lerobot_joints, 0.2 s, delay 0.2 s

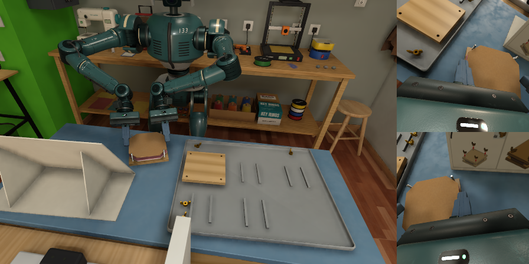R joints 87 35 -111 104 -151 50 79, 568 -93 53, 71 21 -67, 33 -94 6, 0. L joints 86 13 -112 101 -141 91 120, 517 58 52, 68 28 -68, 37 -93 -1, 0. Torso joints 376. Base. Camera 1227 251 620, -80 -8 -59, -11 99 3
{"right_j1.pos": 86.6, "right_j2.pos": 35.2, "right_j3.pos": -111.4, "right_j4.pos": 104.3, "right_j5.pos": -151.3, "right_j6.pos": 50.0, "right_j7.pos": 79.4, "right_grip.pos": 0, "left_j1.pos": 86.4, "left_j2.pos": 12.8, "left_j3.pos": -111.7, "left_j4.pos": 100.6, "left_j5.pos": -141.0, "left_j6.pos": 90.6, "left_j7.pos": 119.8, "left_grip.pos": 0, "t1.pos": 376.0, "forward.pos": 0.0, "left.pos": 0.0, "turn_left.pos": 0.0}

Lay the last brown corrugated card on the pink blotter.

{"right_j1.pos": 84.6, "right_j2.pos": 35.9, "right_j3.pos": -110.5, "right_j4.pos": 105.2, "right_j5.pos": -155.6, "right_j6.pos": 48.4, "right_j7.pos": 81.5, "right_grip.pos": 0, "left_j1.pos": 86.0, "left_j2.pos": 12.2, "left_j3.pos": -112.3, "left_j4.pos": 101.2, "left_j5.pos": -143.8, "left_j6.pos": 90.5, "left_j7.pos": 121.6, "left_grip.pos": 0, "t1.pos": 376.0, "forward.pos": 0.1, "left.pos": 0.1, "turn_left.pos": 0.0}
